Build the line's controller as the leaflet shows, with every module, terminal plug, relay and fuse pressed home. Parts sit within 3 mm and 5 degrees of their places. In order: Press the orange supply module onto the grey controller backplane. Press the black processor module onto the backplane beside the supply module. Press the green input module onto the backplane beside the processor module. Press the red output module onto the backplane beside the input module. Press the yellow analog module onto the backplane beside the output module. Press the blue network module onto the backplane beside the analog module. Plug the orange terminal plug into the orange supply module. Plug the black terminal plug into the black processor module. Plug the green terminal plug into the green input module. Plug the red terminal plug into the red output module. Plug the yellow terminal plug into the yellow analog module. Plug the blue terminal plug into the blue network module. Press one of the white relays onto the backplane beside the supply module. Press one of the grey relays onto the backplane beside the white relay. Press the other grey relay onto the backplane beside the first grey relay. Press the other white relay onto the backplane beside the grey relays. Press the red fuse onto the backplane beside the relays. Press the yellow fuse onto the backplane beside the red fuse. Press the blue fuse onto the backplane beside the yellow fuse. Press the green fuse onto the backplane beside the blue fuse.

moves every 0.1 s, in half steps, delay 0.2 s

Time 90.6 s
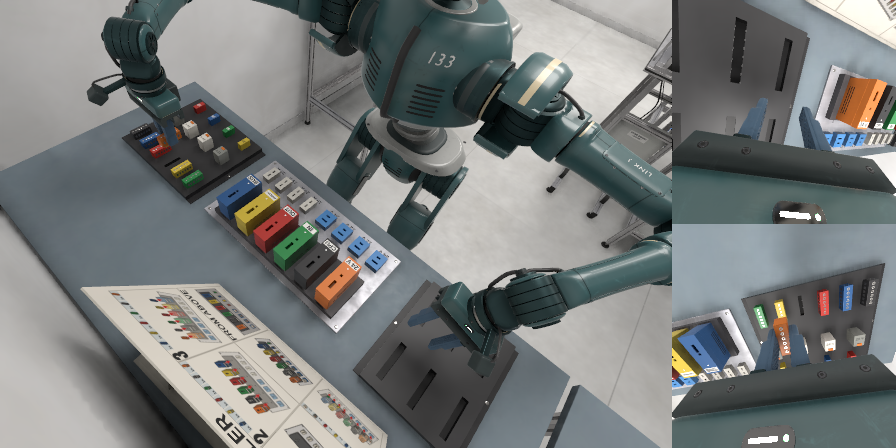C557 R430640390500600500426500568015e440588466 L559652294458591504431465564046e651594318

R570500443
R570500443
R570500443
R570498443e507490435
R570498443
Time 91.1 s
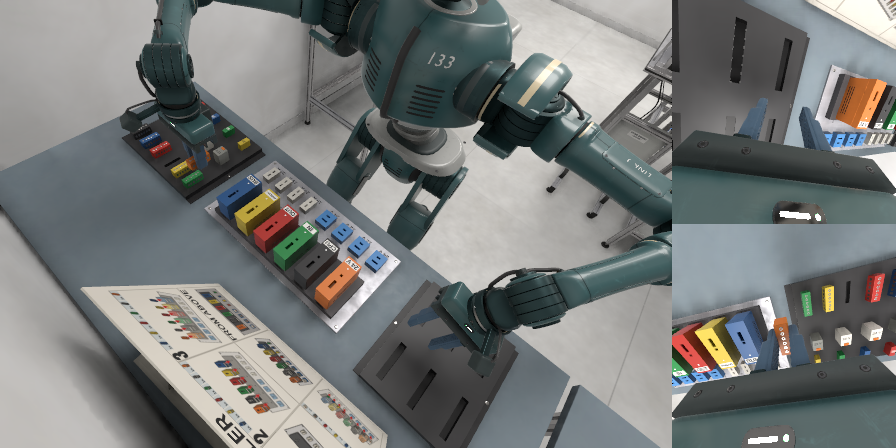C557 R448640375500600500426500568015e439586451 L559652294458591504431465564046e651594318

R568498443
R568502443
R568500441
R568500441e528494429
R568500443 Le500500500
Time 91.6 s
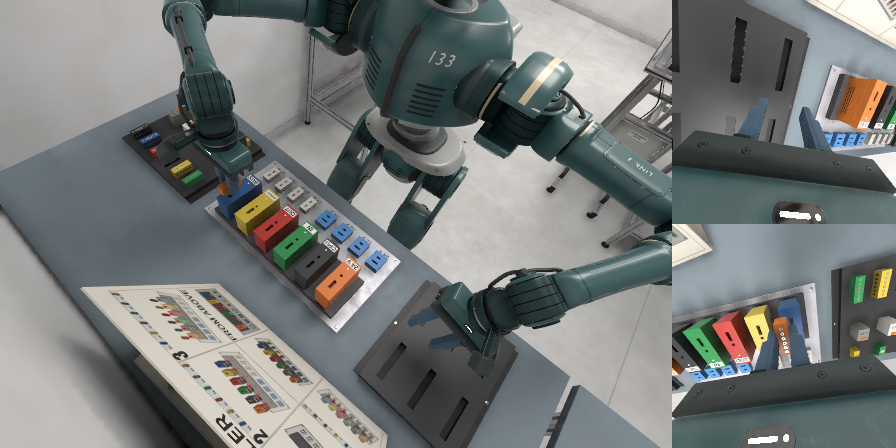C557 R466640360500600500426500568015e442585433 L559652294458591504431465564046e651593318

R569500445
R571500445
R571504445
R568500443
R570500443
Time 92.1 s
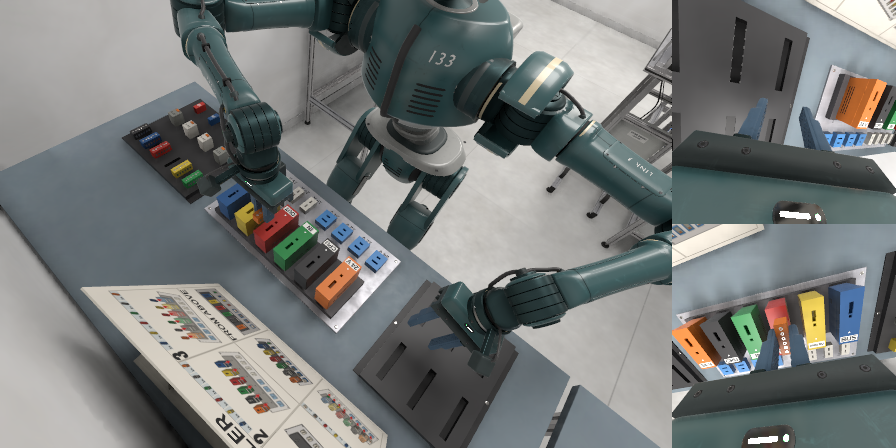C557 R485640345500600500426500568015e451584413 L559652294458591504431465564046e651593318

R568500443
R570500443
R568500443e566496444
R566500444
R562502449
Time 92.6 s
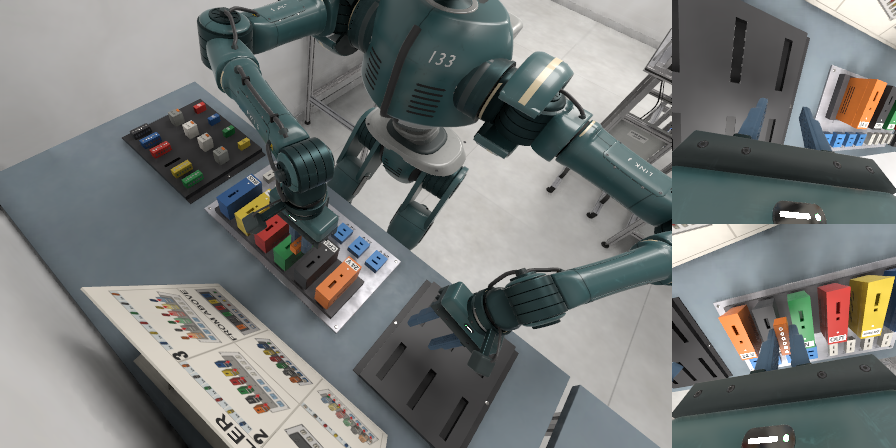C557 R503640329500600500426500568015e466585396 L559652294458591504431465564046e651593318

R553506456
R540514467
R526520477
R513520488
R505516496
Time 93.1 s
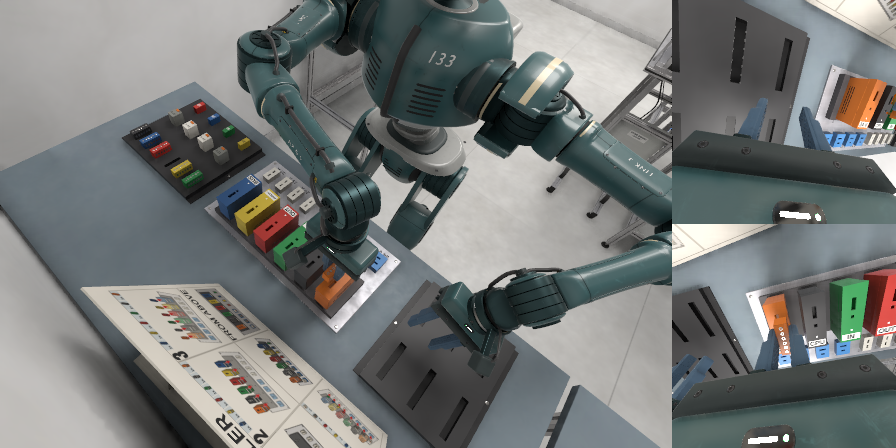C557 R517643318500600500426500568015e483586385 L559652294458591504431465564046e651593318

hold
hold
hold
R499504503
R499508503
R499508503
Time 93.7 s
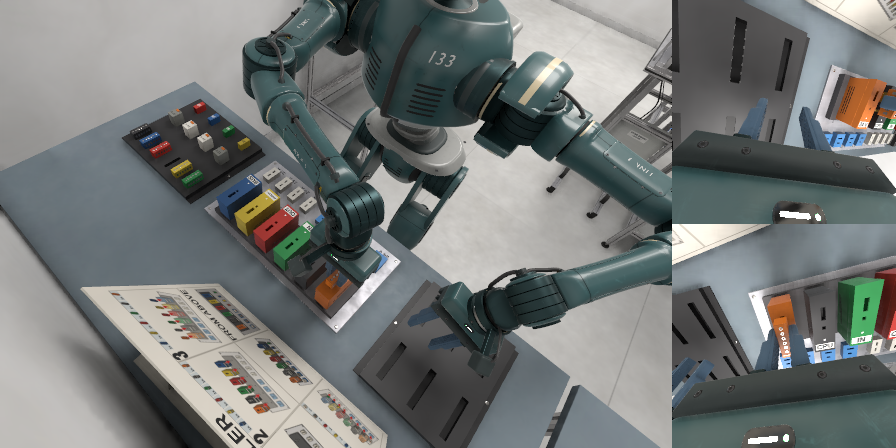C557 R518645317500600500426500568015e485588384 L559652294458591504431465564046e651593318

R501506502
R500506500
R498508501
R498508501
R501508502
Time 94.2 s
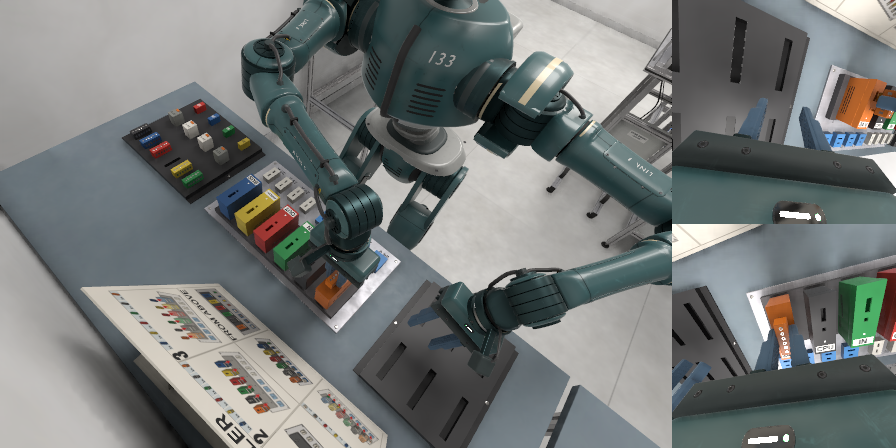C557 R518647317500600500426500568015e484589384 L559652294458591504431465564046e651593318

R500508500
R500508500
R500510500
R501512502
R501514502
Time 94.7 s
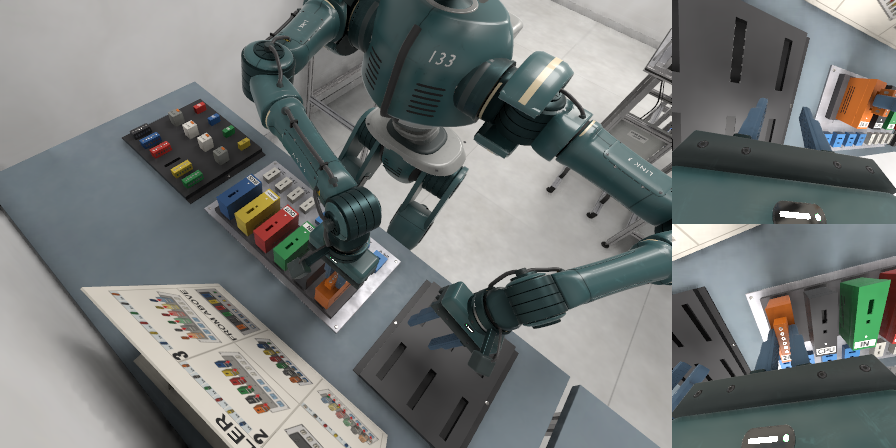C557 R518648317500600500426500568015e484590384 L559652294458591504431465564046e651593318

R501514502
R500516500
R500516500
R500514500
R501516502
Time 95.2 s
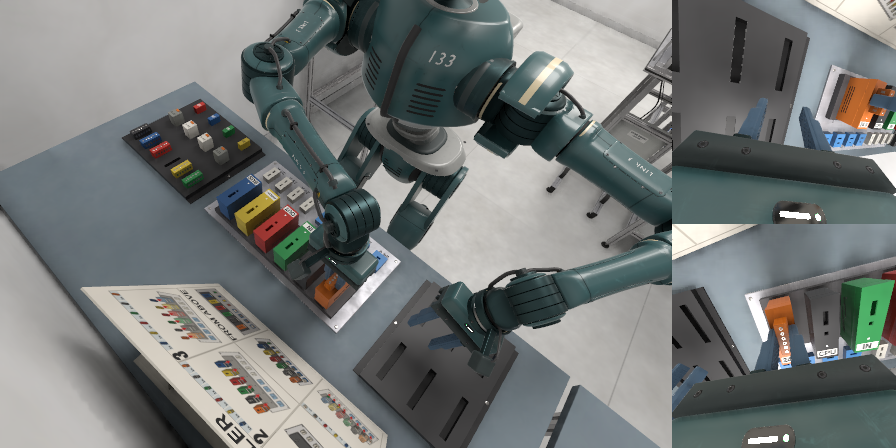C557 R518650317500600500426500568015e484591384 L559652294458591504431465564046e651593318

hold
hold
R499512503
R499506503
R499500503
R499496503
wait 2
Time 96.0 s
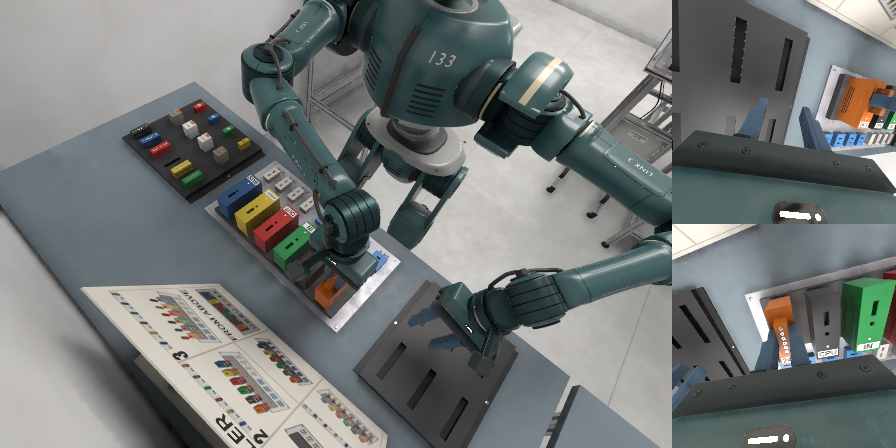C557 R518650317500600499426500568015e484591384 L559653294458591504431465564046e651593318

R499496503501500502514
R499496503501500502513
hold
hold
hold
hold
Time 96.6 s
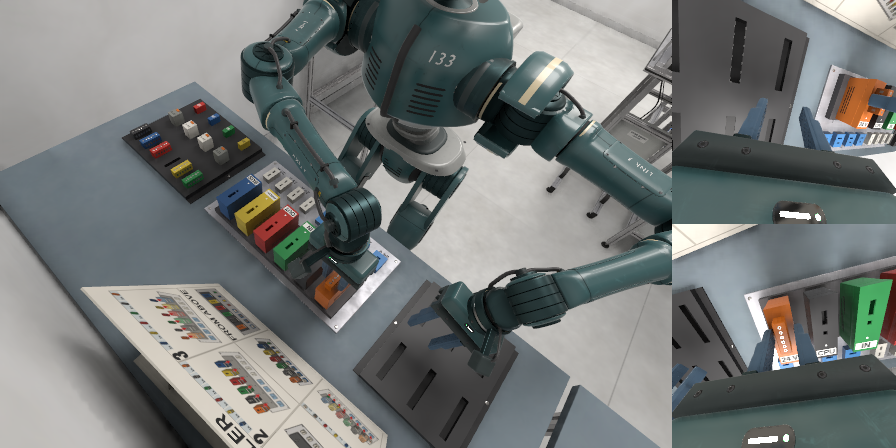C557 R518649318499600499426500568028e484591384 L558652294458591504431465564046e651593318

R500490500
R498480501e499482503
R492468507
R481464514
R465470528
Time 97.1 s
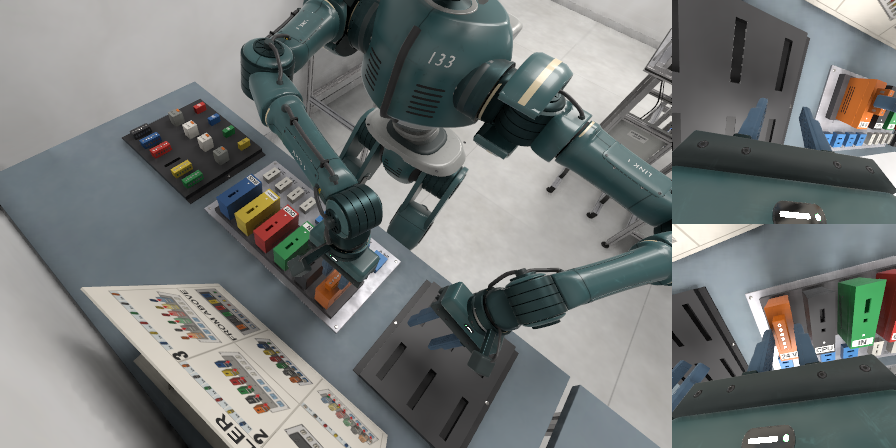C557 R518647318499600500426500568028e484589384 L559653294458591504431465564046e651594318

R448484543
R431492555
R425498561e422494560
R422502566 Le500494500
R422502566
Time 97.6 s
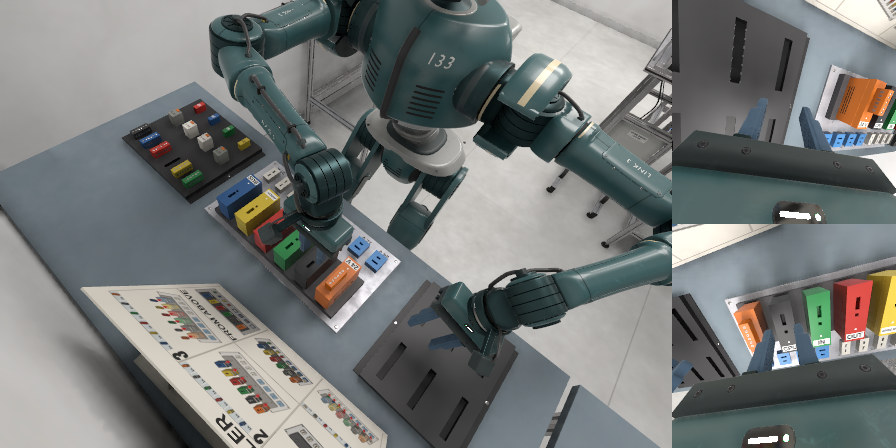C557 R505641328499600499426500568028e471585392 L559652294458591504431465564046e651594318

R419502569
R419502569502500499500
R422500566
R420500567
R418500567
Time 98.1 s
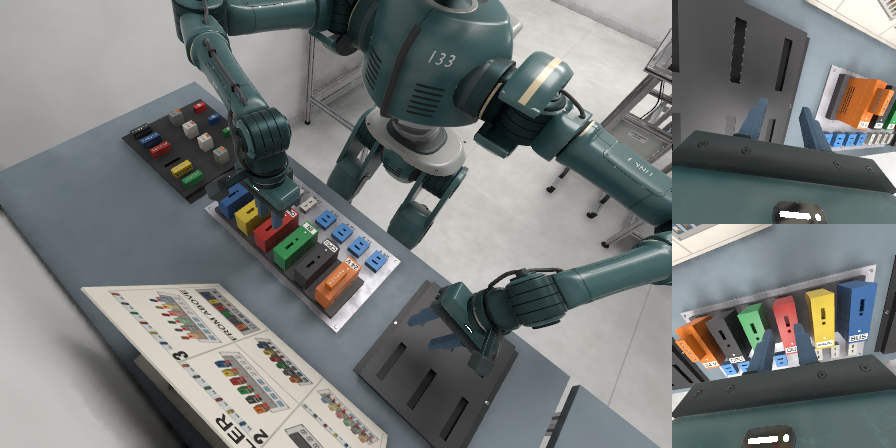C557 R484641346499600499426500568028e452585411 L558652294458591504431465564046e651593318

R419498569502500499504e466496586
R419498569
R420498567500500500497
R418500565
R418504567
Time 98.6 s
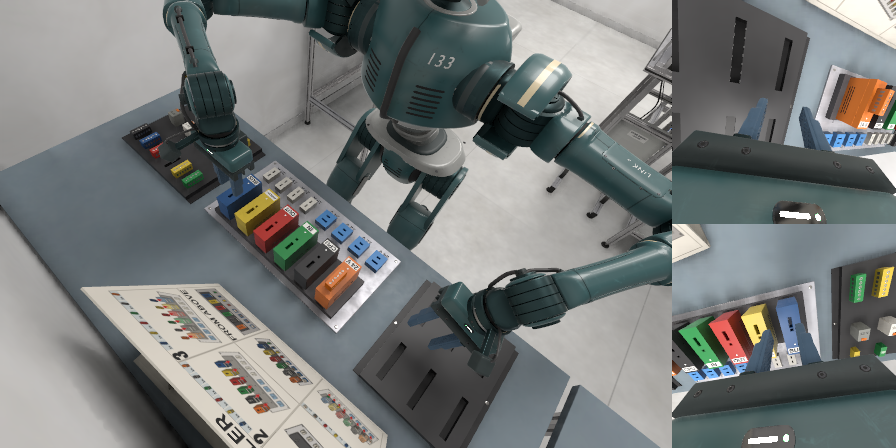C557 R463641364500600500426500568031e442585434 L559652294458591504431465564046e651594318

R418504567e493502578
R420502567
R421498564
R420498567
R420498567
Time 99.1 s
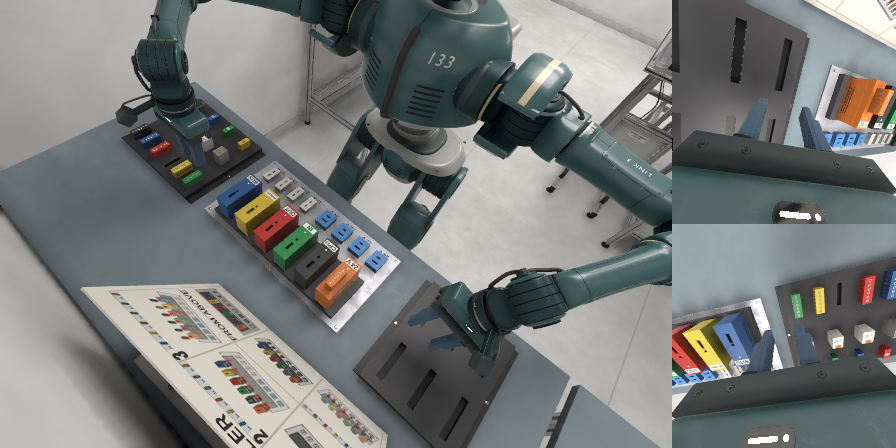C557 R441641382500600499426500568029e439587455 L559652294458591504431465564046e651594318

R420500567
R418500567e508500548
R418500567
R419500569
R423502568
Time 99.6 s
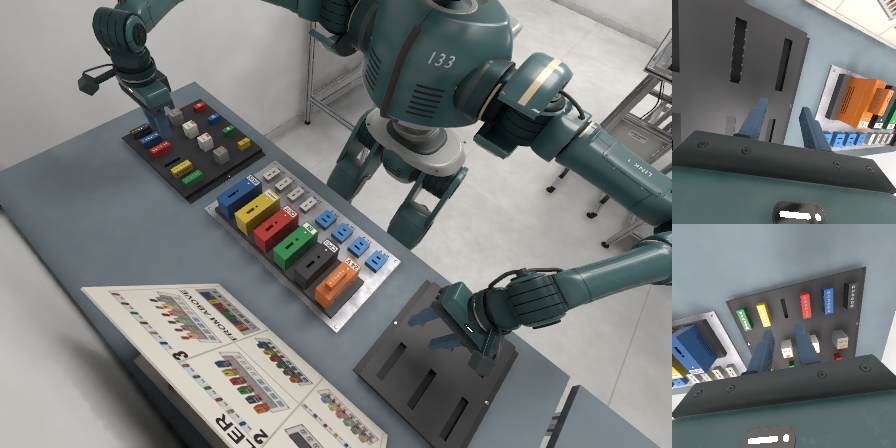C557 R420641400500600499426500568029e441588471 L559652294458591504431465564046e651594318

R422504566
R425516561
R448546541
R473572521
R490580507e497514499
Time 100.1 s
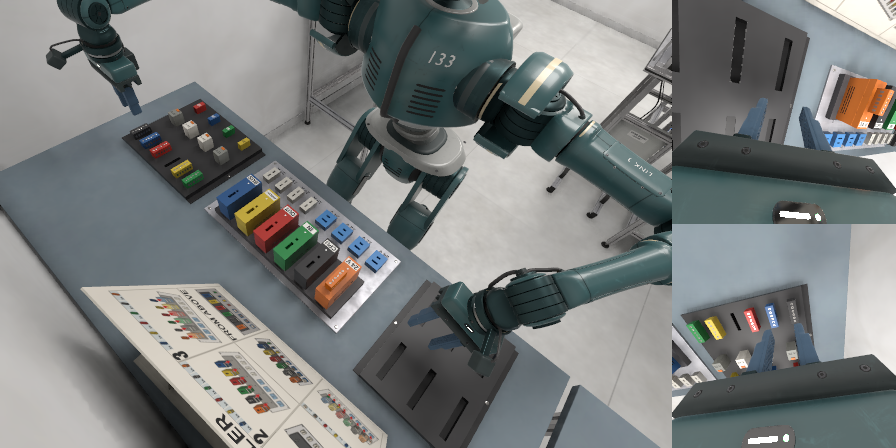C557 R400644417500600499426501568029e443590478 L559652294458591504431465564046e651593318

R497572503
R500556500
R502544499
R502528499
R500516500
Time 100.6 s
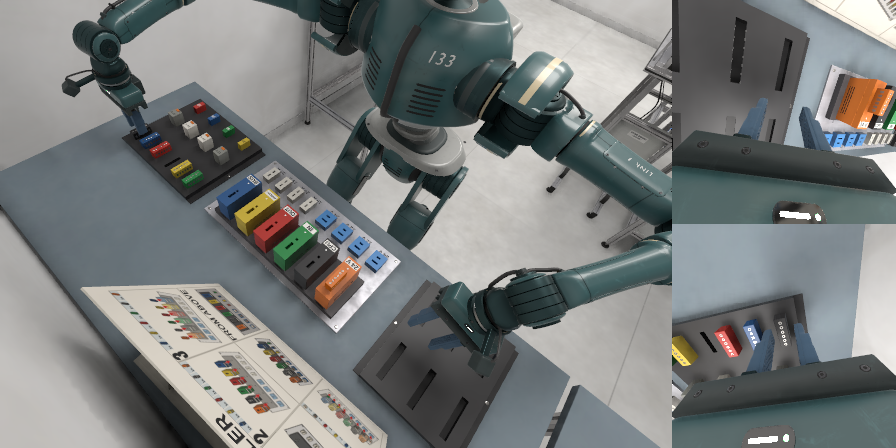C557 R397662419500600500426500568029e443594478 L559652294458591504431465564046e651593318

hold
hold
R500500500500500500471
hold
hold
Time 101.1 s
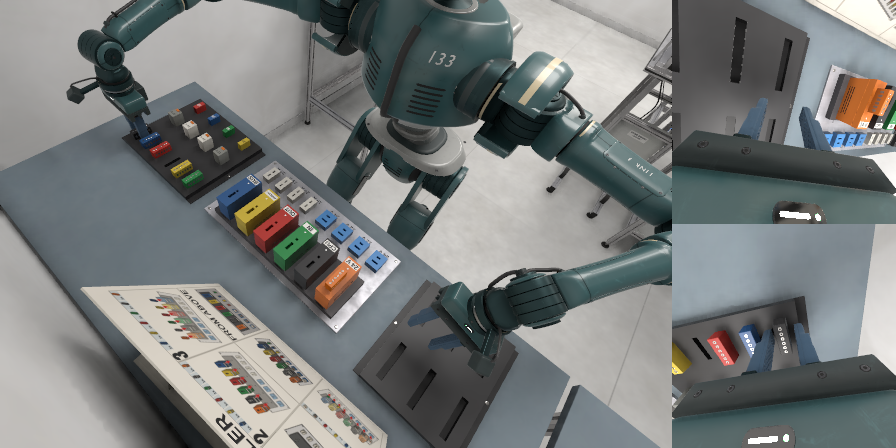C557 R397665419500600500426500568029e442595477 L559652294458591504431465564046e651593318

hold
hold
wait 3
R500494500
R500486500
R499474498
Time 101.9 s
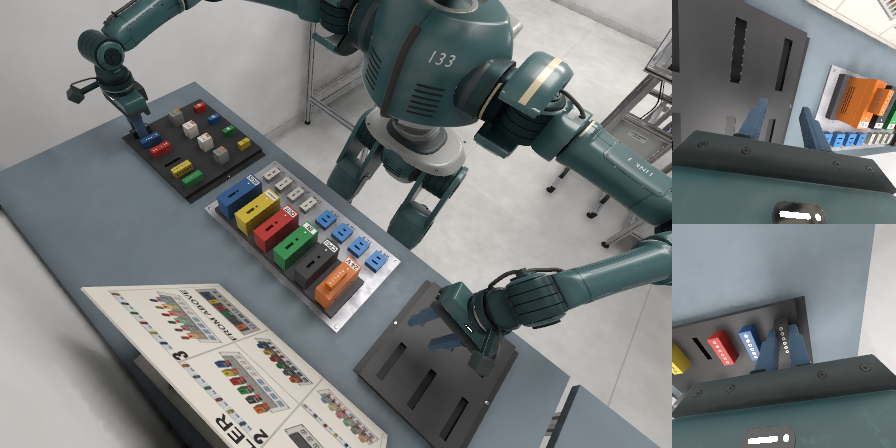C557 R397665419500600500426500568015e442595477 L559652294458591504431465564046e651593318

R500462500
R500448500
R500436500
R506424494
R518420484e501474497
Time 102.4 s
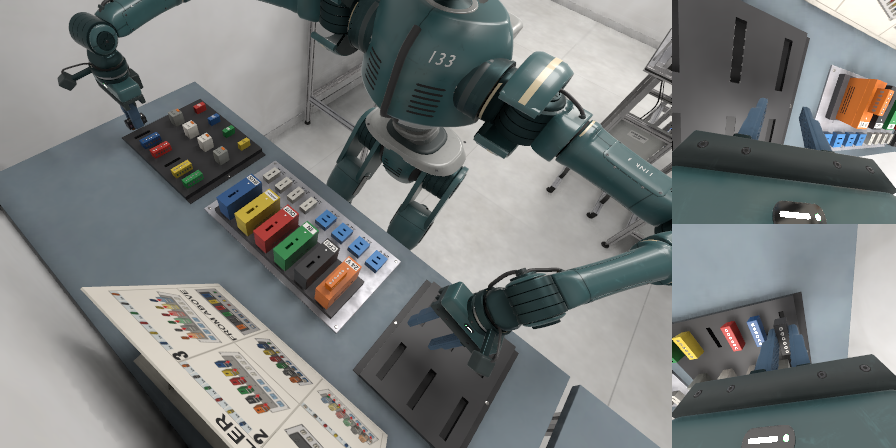C557 R397655419500600499426500568015e443593478 L559652294458591504431465564046e651593318

R543442464
R565468446
R577490437
R580498433
R582502433
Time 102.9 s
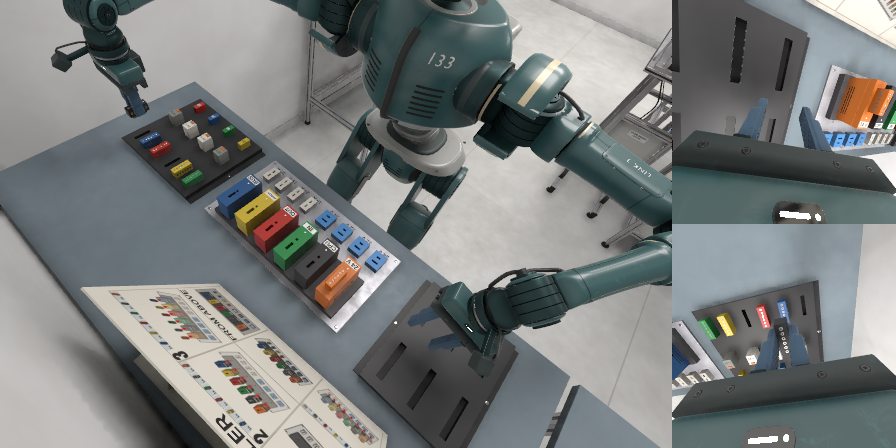C557 R408640410499600500426500568015e443589477 L559652294458591504431465564046e651594318

R582502433e491492459
R582500433 Le500496500
R579498436
R579500436
R578502434
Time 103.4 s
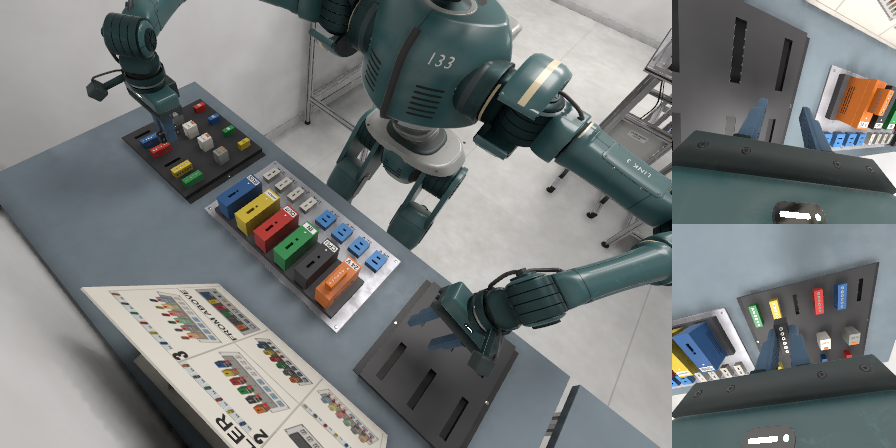C557 R429640392499600500426500568015e440587468 L559652294458591504431465564046e651594318

R578500434
R579498436
R579498436
R581498435
R581500435e515490420
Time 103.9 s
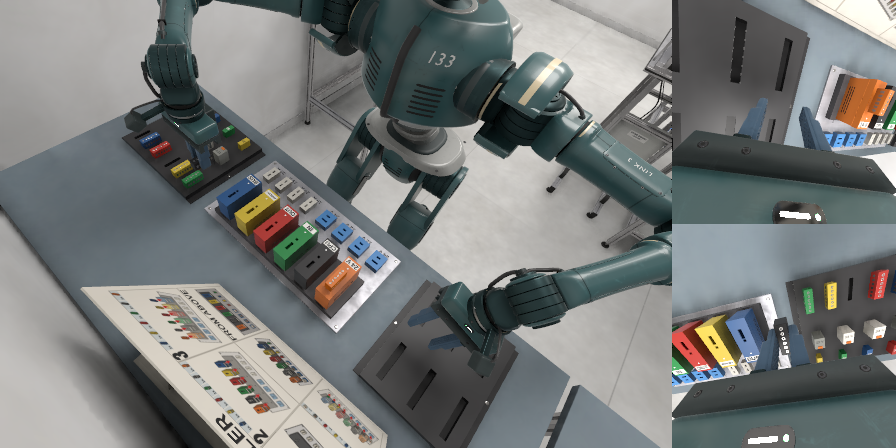C557 R450640375500600500426500568015e439586451 L559652294458591504431465564046e651593318

R581500435
R579500436
R579502436
R579502436
R579500436e540494421
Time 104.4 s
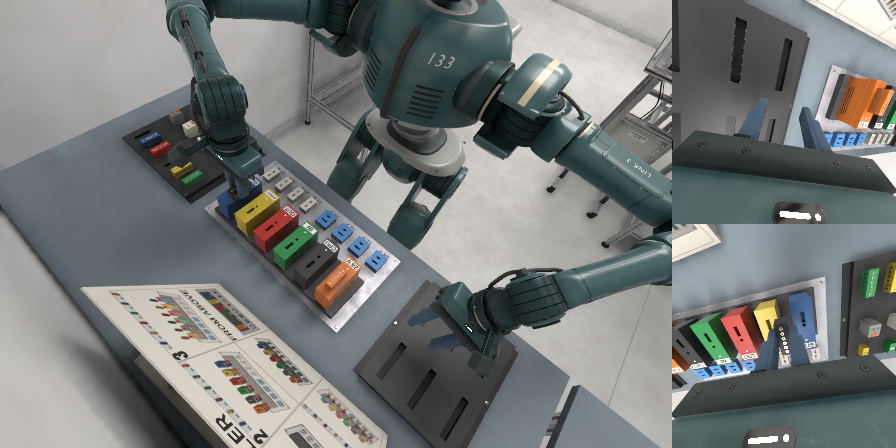C557 R471640357500600500426500568015e444585429 L559652294458591504431465564046e651594318

R580500433
R578500434
R577500438
R574498442
R568502448e558498442
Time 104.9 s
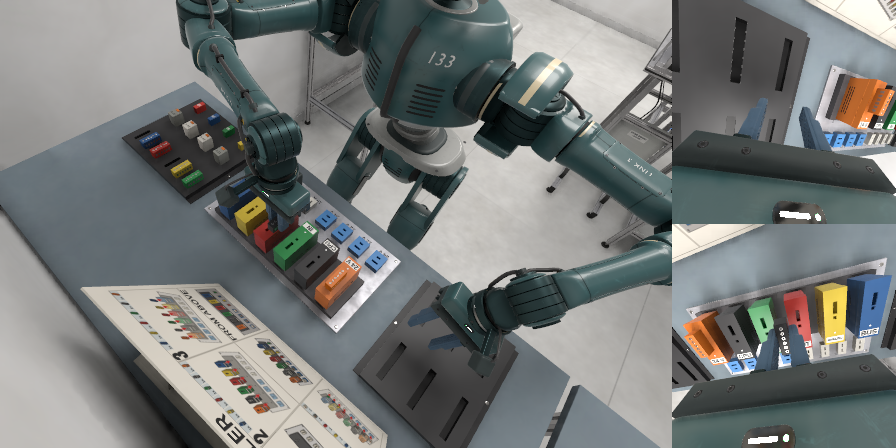C557 R492641340500600500426500568015e455584408 L559652294458591504431465564046e651593318

R555508456
R540516467
R527522479
R512522490
R503516495
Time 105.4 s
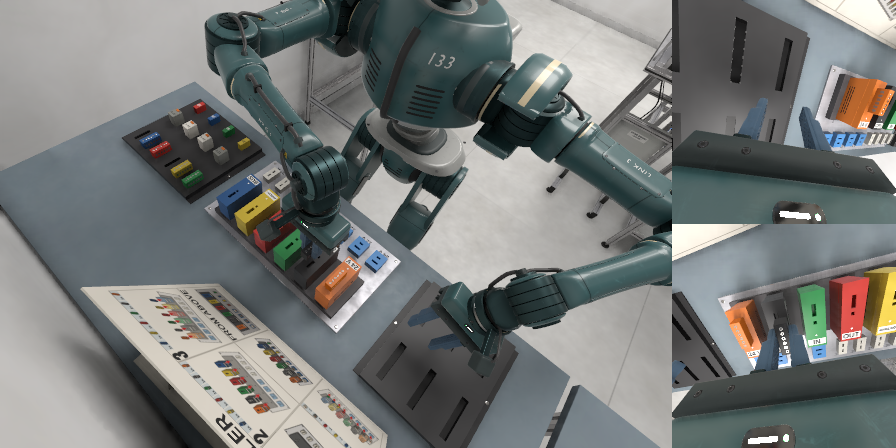C557 R507643328500600500426500568015e469585394 L559652294458591504431465564046e651594318

hold
R500502500
hold
hold
R497504499
R495508497
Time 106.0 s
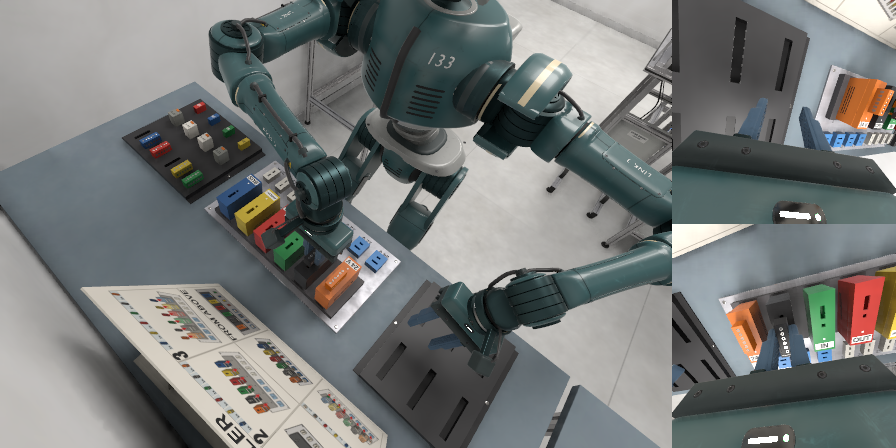C557 R508646327500600500426500568015e470587392 L559652294458591504431465564046e651594318

R497508497
R499508498
R500506500
R500506500
R500506500
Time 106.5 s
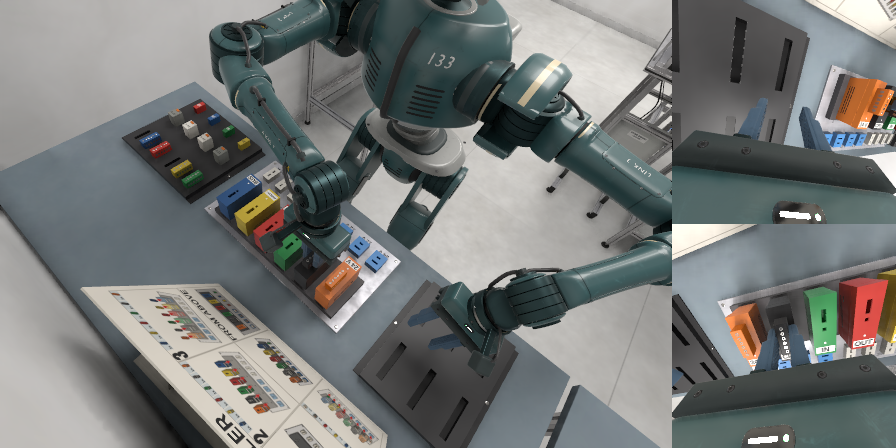C557 R507648327500600500426500568015e471588392 L559652294458591504431465564046e651594318

R500508500
R500508500
R498510501
R498512501
R498512501
